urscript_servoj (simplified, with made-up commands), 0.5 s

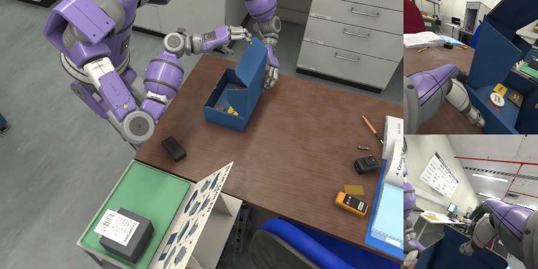R joints 75 27 -70 137 -16 -67 72, 455 96 1049, 59 51 -62, 60 23 76, 68, tips 15 5 124, 21 88 125, 4 88 125, -12 89 122. L joints -55 140 17 76 44 48 96, 499 209 808, -33 -63 -70, -89 47 0, 94, tips 15 8 124, 21 -101 125, 4 -101 126, -13 -102 122. Torso joints 409. Base. Camera 768 -765 1771, -29 52 -80, 90 44 -4
right: servoj([1.3169, 0.4675, -1.2302, 2.3855, -0.2715, -1.1742, 1.2616])
right: rq_move(75)
right: set_thumb([0.015, 0.005, 0.124])
right: set_index([0.021, 0.088, 0.125])
right: set_middle([0.004, 0.088, 0.125])
right: set_ring([-0.012, 0.089, 0.122])
left: servoj([-0.9551, 2.4412, 0.3006, 1.3193, 0.7643, 0.8453, 1.6758])
left: rq_move(6)
left: set_thumb([0.015, 0.008, 0.124])
left: set_index([0.021, -0.101, 0.125])
left: set_middle([0.004, -0.101, 0.126])
left: set_ring([-0.013, -0.102, 0.122])
set_torso([0.409])
set_base([0.000, 0.000, 0.0000])

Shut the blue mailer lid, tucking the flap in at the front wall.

right: servoj([1.5550, 0.3168, -1.1133, 2.2105, 0.2823, -1.3826, 1.1753])
right: rq_move(74)
right: set_middle([0.004, 0.087, 0.125])
left: servoj([-0.9500, 2.4399, 0.2993, 1.3227, 0.7634, 0.8446, 1.6764])
left: set_index([0.022, -0.100, 0.125])
left: set_ring([-0.013, -0.101, 0.122])
set_torso([0.408])
set_base([0.000, 0.000, 0.0002])
